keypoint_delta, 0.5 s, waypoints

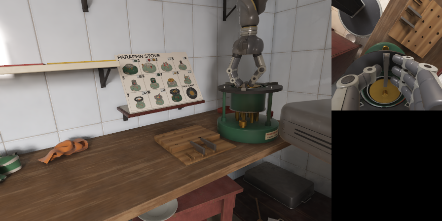R 321 96 761, -2 100 2, -86 -2 52, 23, tips 0 -24 176, 30 22 178, 0 22 178, -30 21 178. Base. Camera 355, -2 25 97, 100 6 0

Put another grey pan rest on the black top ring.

R501464499495500502503500497t500500499i500500500m500500500r500500500 B500500500
